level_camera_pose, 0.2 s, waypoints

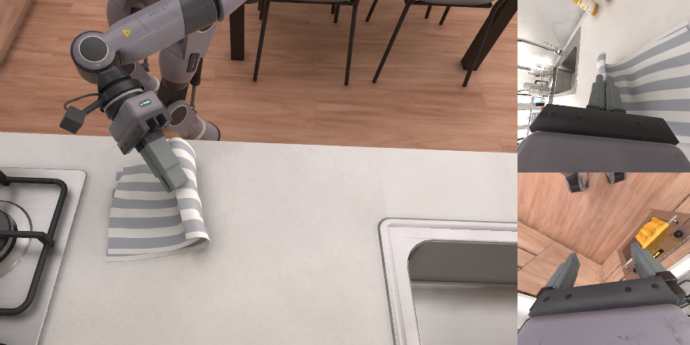R -545 367 854, 0 100 0, 69 0 -73, 94. L -107 509 294, 55 45 -70, -52 84 14, 6. Camera 972, 3 85 52, 100 -3 0
R364592464500600500569500427094 L473627324555545430448584514006

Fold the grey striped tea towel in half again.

L469628323558543431461589522006
